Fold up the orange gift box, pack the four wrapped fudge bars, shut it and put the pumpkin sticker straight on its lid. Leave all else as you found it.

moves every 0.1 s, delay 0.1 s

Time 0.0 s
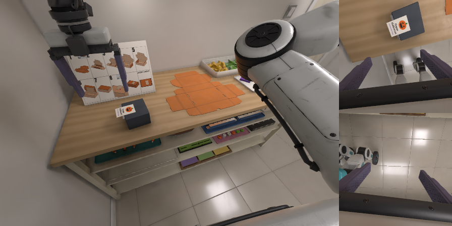C545 R609556290500600501597500522128e546522312 L447561334500600500597500522128e409499270

hold
B500500498
B500500492
B501500484
B502500476
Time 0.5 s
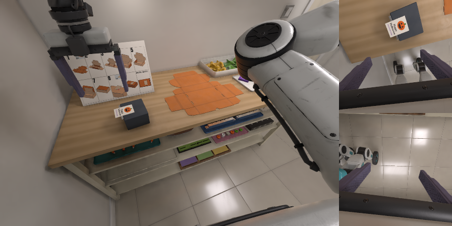C545 R609556290500600501597500522128e545522313 L447561334500600500597500522128e409499269

B502500468
R501500500 L501500501 B502500461
R501500499 B502500455
L501500500 B502500449
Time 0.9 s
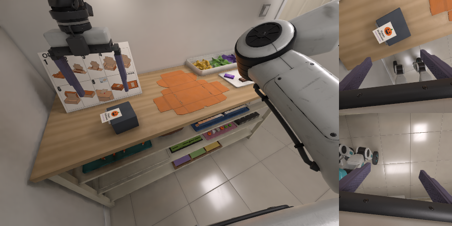C545 R609556290500600501597500522128e544522313 L447561334500600500597500522128e408499268

B503500442
B503500437
L501500500 B503500432
R501500499 B504499428
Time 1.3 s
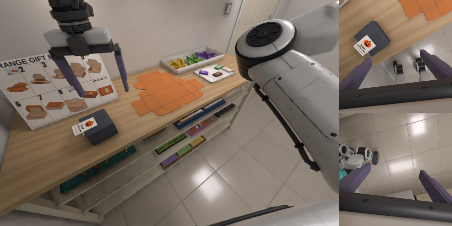C545 R609556289500600501597500522128e543522313 L447561334500600500598500522128e408499267

B504499425
B504500423
B504500421
B504500419
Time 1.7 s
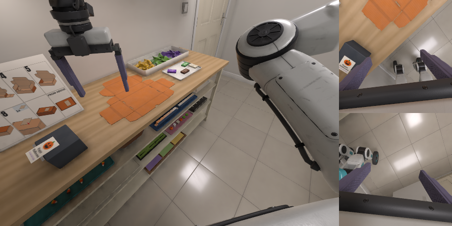C545 R610556289500600501597500522128e543522313 L447561334500600500598500522128e408499267

B504500419
B504500420
L500500500 B504499421
B504499423
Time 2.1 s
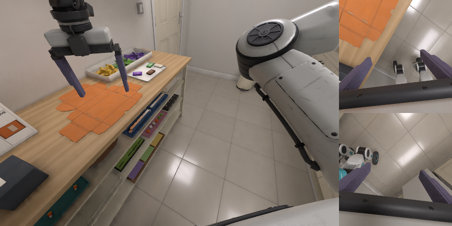C545 R610556289500600501597500522128e543522313 L447561334500600500598500522128e408499267

B504500426
B504500430
B503500434
B503500439
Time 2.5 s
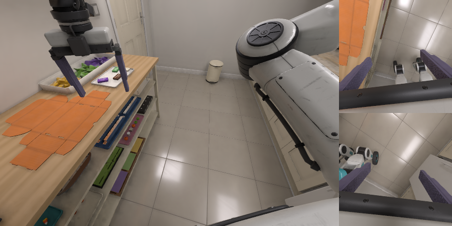C545 R610556289500600501597500522128e544522313 L447561334500600500597500522128e408499267

R500500500 B503500445
L499500500 B502500451
B502500457
R499500500 B502500464
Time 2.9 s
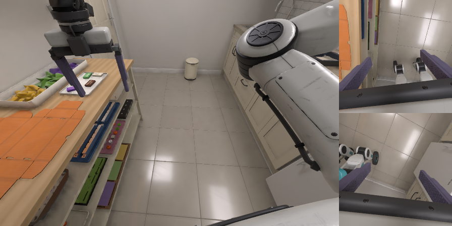C545 R609556289500600501597500522128e544522313 L447561334500600500598500522128e409499268

B502500471
L499500500 B501500479
B501500487
R500500500 L499500499 B501500495
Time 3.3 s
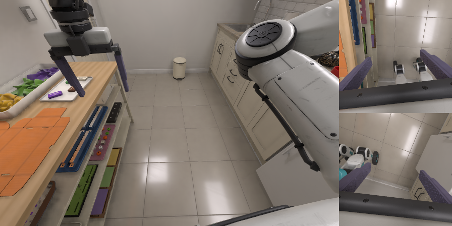C545 R609556289500600501597500522128e545522313 L447561334500600500597500522128e409499269

B504500500
L499500500 B511500502
B521500503
B531500505
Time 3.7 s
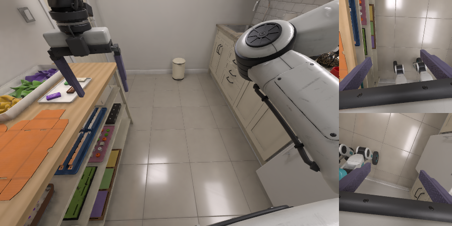C545 R609556290500600501597500522128e546522312 L446561334500600500597500522128e409499269

B539500506
B546500507
B552500508
B557500509
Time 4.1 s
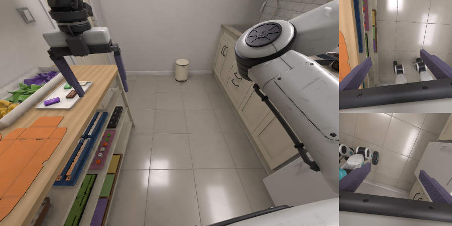C545 R609556290500600501597500522128e547522310 L446561334500600500597500522128e410499267

B561501510
B565501511
B567501511
B567501511
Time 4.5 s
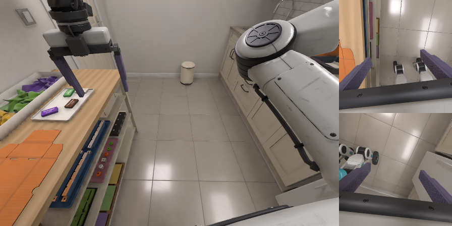C545 R609556290500600501597500522128e547522309 L446561334500600500597500522128e410499266

B566501511
B565500510
B562500510
B558500509
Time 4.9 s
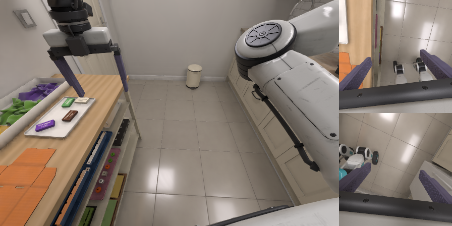C545 R609556289500600500597500522128e547522309 L447561334500600500597500522128e410499266

B552501508
B546501508
B539500507
B531500505
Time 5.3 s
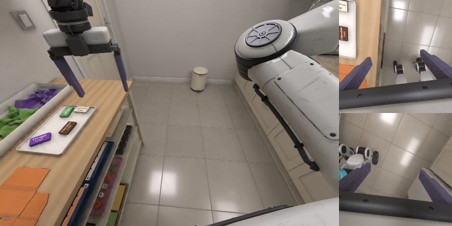C545 R609556289500600500597500522128e547522310 L447561334500600500597500522128e410499268

B522500503
B513500502
hold
B500500505
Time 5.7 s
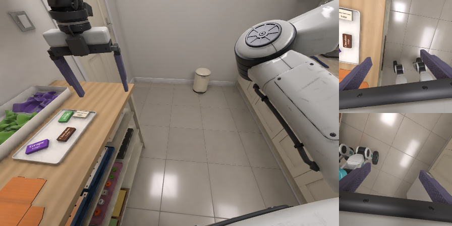C545 R609556289500600500597500522128e546522312 L447561334500600500597500522128e409499269

B499500512
B500500521
R499500501 B501500529
R499500501 L499500500 B501500536
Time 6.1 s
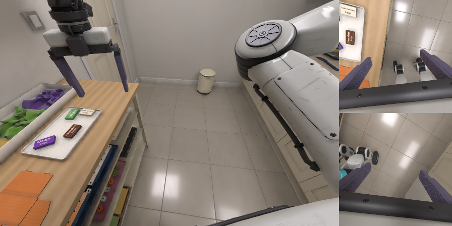C545 R609556289500600501597500522128e547522312 L446561334500600500597500522128e410499271

B500500543
B500500549
R499499500 B500500556
L499500500 B500500561
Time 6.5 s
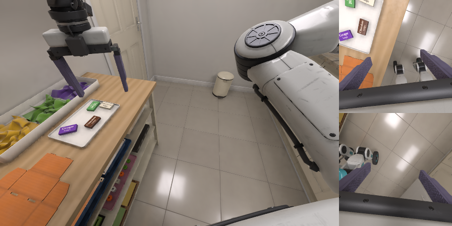C545 R609556290500600500597500522128e548522312 L446561334500600500597500522128e410499272

B500500566
R500500500 B500500571
B500500574
B500500577
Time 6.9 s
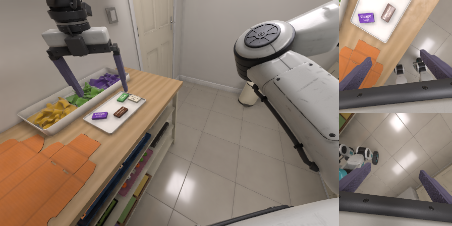C545 R609556290500600500597500522128e548522311 L446561334500600500597500522128e410499272

L500500499 B500500579
B500500580
B500500580
R500500500 L500500500 B500500579
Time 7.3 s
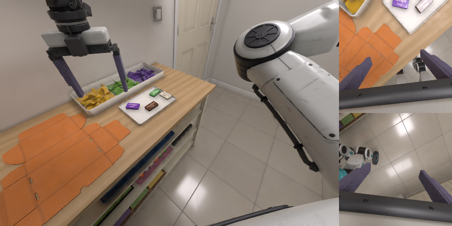C545 R609556290500600500597500522128e548522311 L446561334500600500597500522128e410499272

B500500578
B500500576
B500500573
B500500570
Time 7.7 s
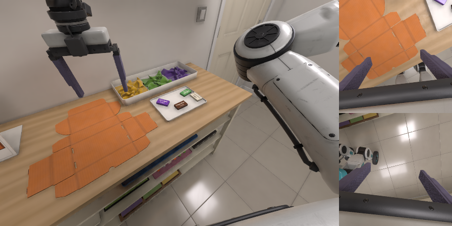C545 R609556290500600500597500522128e548522311 L446561334500600500597500522128e410499272

B500500565
B500500560
L501500500 B500500554
B500500548
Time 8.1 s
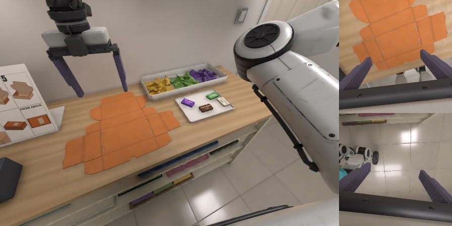C545 R609556290500600500597500522128e547522312 L446561334500600500597500522128e410499271

B500500541
B500500534
R501500499 B500500526
L501500501 B500500518
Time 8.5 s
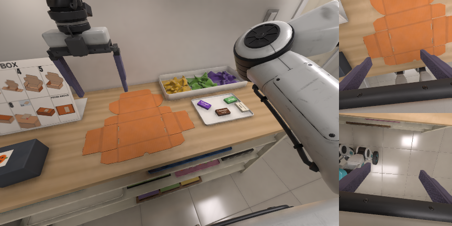C545 R609556290500600500597500522128e546522312 L446561334500600500597500522128e409499270

B500500510
L501500500
hold
hold
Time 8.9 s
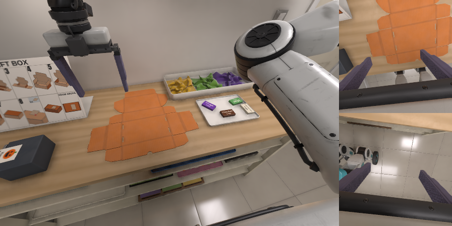C545 R609556290500600500597500522128e545522312 L446561334500600500597500522128e409499270

hold
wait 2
R501499499500499499500
R503498499499498498500
R505497498499497497500e502506502
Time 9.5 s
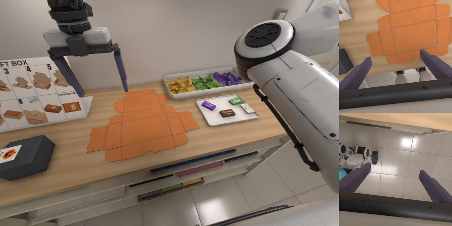C545 R609556289501600500597499523128e545522312 L446561334500600500597500522128e409499270

R506496497499496496500e505507502
R508495497498496496500e504506502
R509493496497495495500e506507502
R510491495497493493500e505511503
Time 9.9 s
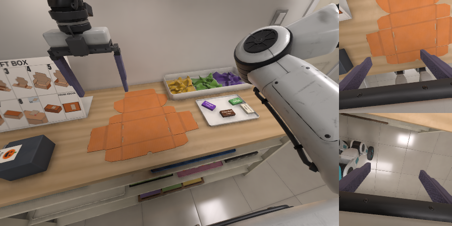C545 R613553288507600498595494529128e547524313 L446561334500600500597500522128e409499270

R511490495496492492500e506510502
R512489494495491492500e506513503
R512487494493490491500e509513502
R513485494492489490500e510515502
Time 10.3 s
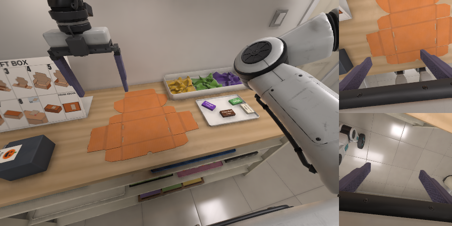C545 R618548286520598493589485542128e550529314 L446561334500600500597500522128e409499270

R513482494491488490500e511515502
R512480494489487489500e511517502
R510478494487486489500e512519501
R509476495485486489500e512522501
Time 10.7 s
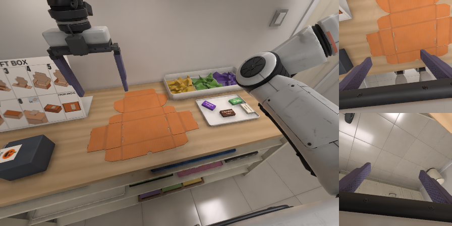C545 R623540283538591484576479562128e554536315 L447561334500600500598500522128e409499270

R508475496482485488500e513521499
R506472498480484488500e513523499
R503470500478484488500e514524498
R500470503475485488500e516524496
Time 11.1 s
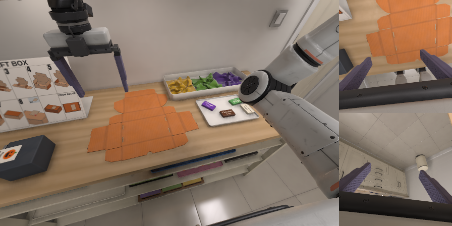C545 R626528282559575471555488583128e560545315 L446561334500600500597500522128e409499270

R496469506471485489500e516525495
R492469509468486490500e517525494
R488470513466487490500e519525492
R484472517463488490500e519525490
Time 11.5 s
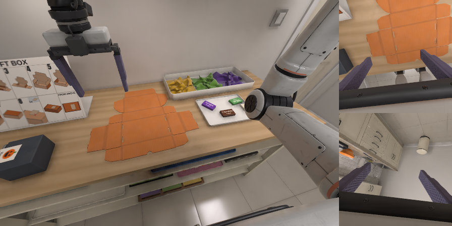C545 R623514285578547459535522591128e567556313 L446561334500600500597500522128e409499270

R480476521460489490500e520526488
R476480525458492490500e521526486
R471485529455495490500e522524484
R467492533453498490500e522523482
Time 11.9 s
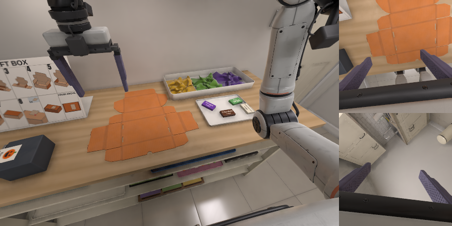C545 R613504295589504455530568566128e576568308 L446561334500600500597500522128e409499270

R465500535452501490500e522522481
R462509537450504489500e523521479
R460518538449508488500e524519477
R459529538449511486500e524517476
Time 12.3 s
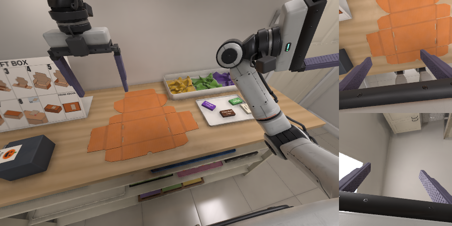C545 R596506311584457467546589501128e586578299 L446561334500600500597500522128e409499270

R457535534454511481500e524514475
R447522523476499471500e522507481
R441498508502478468500
R441484496516464472500
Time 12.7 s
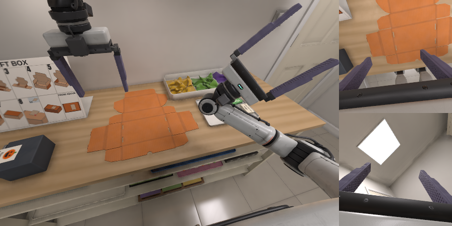C545 R574516323558419494573555460128e596584289 L446561334500600500597500522128e409499270

R442483489519459474500
R442487486517458474500
R442493484513457475500e506492502
R442498481510457474500e506493500
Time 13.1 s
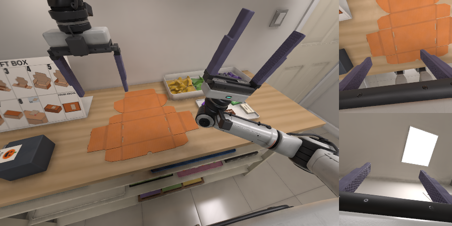C545 R548510319524403498594523525128e600580289 L446561334500600500597500522128e409499270

R442503479507457473500e509492500
R440508480502461469500e514489498
R441513487498470464500e521487493
R447517498495481462500e526485488
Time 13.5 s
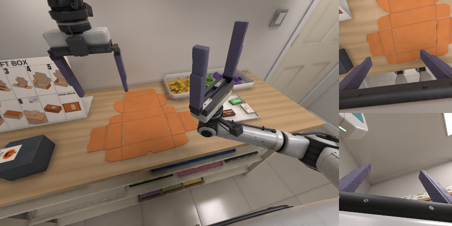C545 R522513312482402495564484575128e603577289 L446561334500600500597500522128e409499270

R454520512492491464500e525483488
R460519525489498468500e520482492
R466516535486502472500e515483496
R472516540484504475500e512484498
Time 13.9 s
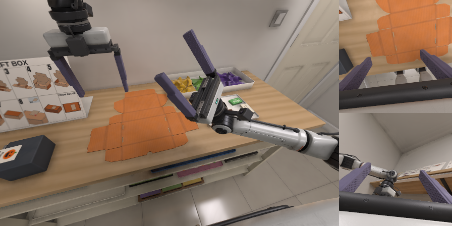C545 R502523319436423504542470586128e613571285 L447561334500600500597500522128e409499270

R478518539484505476500
R484521536484506477500
R489525532483506478500
R494527528483506479500
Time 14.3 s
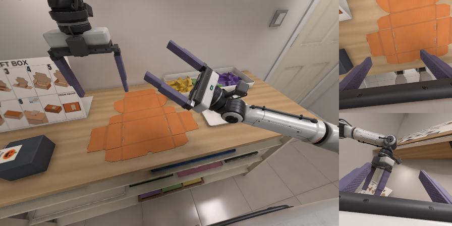C545 R493533336415454525539477589128e617564284 L446561334500600500597500522128e409499270

R500529525483506480500
R504532519483505480500
R509533515483505480500
R513534511483505481500
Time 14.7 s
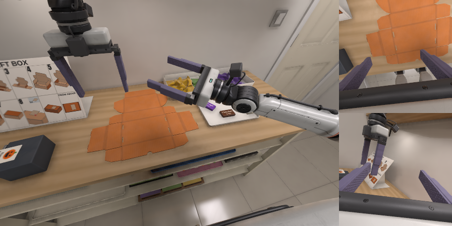C545 R493548346409491540541488590128e621559283 L446561334500600500597500522128e409499270

R515534506484505482500
R513533501485504482500e502493500
R502532495487500482500
R487531487490494482500
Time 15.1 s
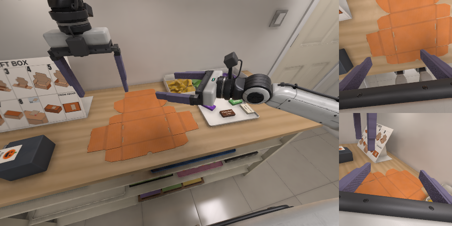C545 R498563347414526544545498590128e623554282 L446561334500600500597500522128e409499270

R479529481492490481500e480493527
R479527477493489481500e478489528
R483524475495488481500e477488526
R488523475496487481500e476486524
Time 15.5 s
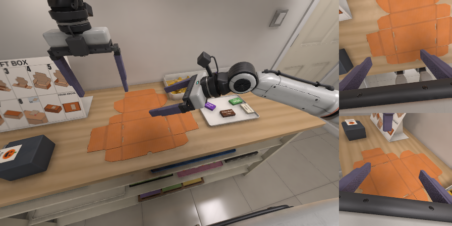C545 R490575338420554526530498595128e615551292 L446561334500600500597500522128e409499270

R494521475497487480500e477482522
R499518476498488480500e476482520
R503515478499489481500e477482517
R507513481499489481500e478480515
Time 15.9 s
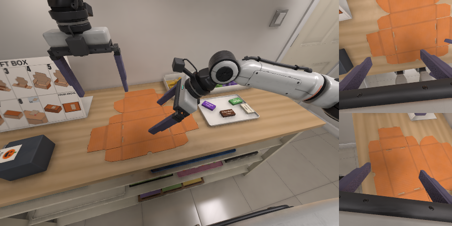C545 R488584327436577510510495599128e605544302 L446561334500600500597500522128e409499270

R511511483499489482500e480479513
R513508485500490482500e482480510
R515506487500491483500e483480508
R515504490500492484500e483482507
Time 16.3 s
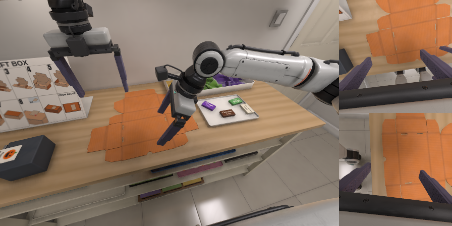C545 R493589320459591501492495600128e596536308 L446561334500600500597500522128e409499270

R516501492501493485500e485481505
R516500493501494486500e486482504
R515499495501495487500e487485503
R513498496500495489500e488486502
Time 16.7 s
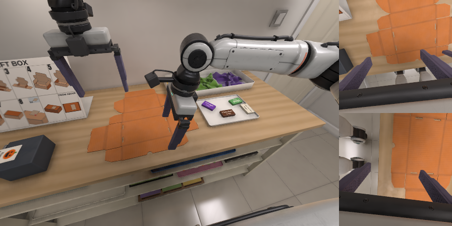C545 R500589317480598499481497598128e589527310 L447561334500600500598500522128e409499270

R513498497500496490500e491487501
R511497498501497492500
R509498498501498493500
R507498499500498494500
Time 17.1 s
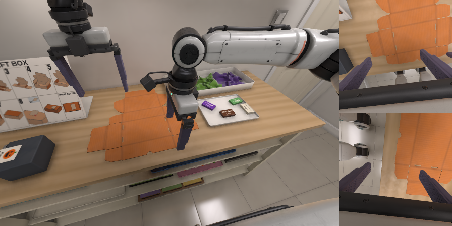C545 R506588315494600500475499597128e585522310 L446561334500600500597500522128e409499270

R505498500500499496500
R503499499500499498500
hold
R500500500
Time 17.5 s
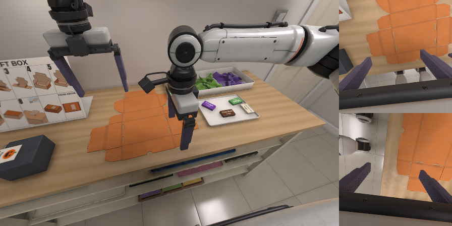C545 R508588315499600500473500596128e583520311 L446561334500600500597500522128e409499270

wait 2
L499503501499492495460
L497505502497482489460
L495508504494472483460
L496509506493465479500
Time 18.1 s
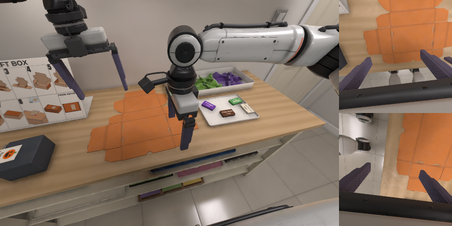C545 R508588315499600500473500596128e583520311 L446562334508600499593493535128e406501269

L497508507491462477460
L499505508490462476460e475518489
Re500496499 L502502509489464476460e476517487
L504498510488465475460e476518486
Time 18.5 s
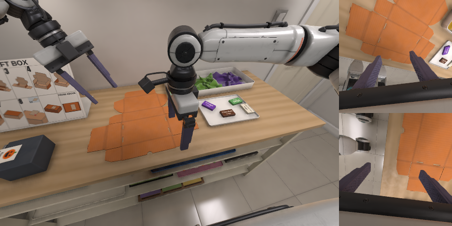C545 R508588315499600500473500596128e583520311 L445566337543591500553475581063e395510266

L506495511486465474460
L508491512485466473476
L509486513484467473500
L509482513483469472500
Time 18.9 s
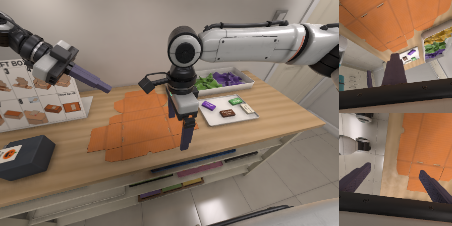C545 R508588315499600500473500596128e583519310 L448564342571569515494485599000e385518259

L508479513482471470500
L507477513481472469500e486510482
L506476512480473469500
L505475511479475469500
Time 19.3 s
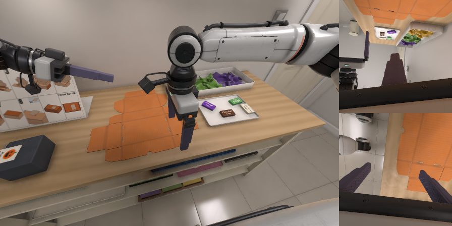C545 R508588315499600499473500596128e583519310 L452554348584540536452526584000e378524251

L502476510478477468500
L500478510476478468500
L497482509475479468500
L496486507475479468500
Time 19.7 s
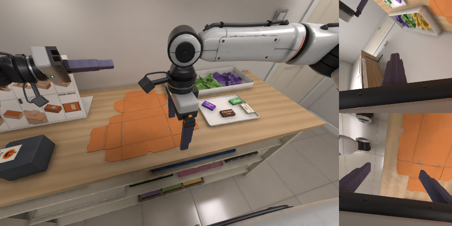C545 R508587315499600500473500596128e583519310 L453543353580515558452574547000e374527244

L493493504474480469500
L491499502473481470500
L491505500471481470500
L491512497470482471500
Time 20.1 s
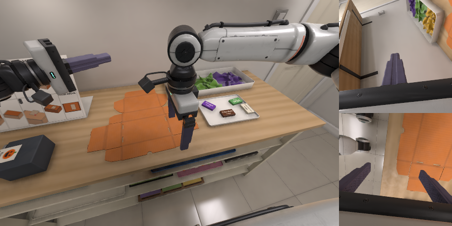C545 R508587315499600500473500596128e583519310 L450539355564507577488599500000e371528238

L490520494470482472500
L490527490469481474500e499499495
L491533485467481475500
L491536479467481476500
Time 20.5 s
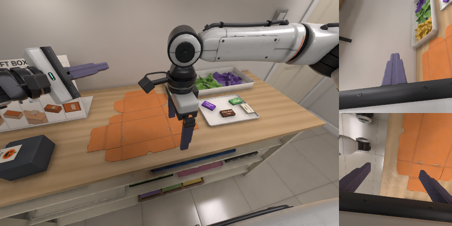C545 R508587315499600500473500596128e583519310 L446548353546522586537583459000e370527234

L493538474466480478500
L495539470465479479500
L496538466465479480500e501492500
L496536461465479481500e501492499
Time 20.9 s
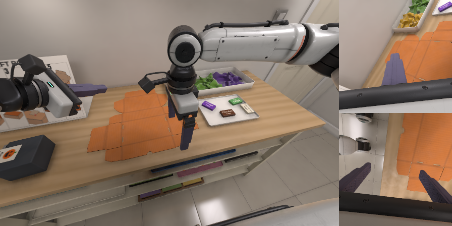C545 R508588315499600500473500596128e583519310 L442565341533552579576536445000e370526232

L497532456464478483500e501492500
L497527454463477484500
L499520453463477485500
L502511452463477486500
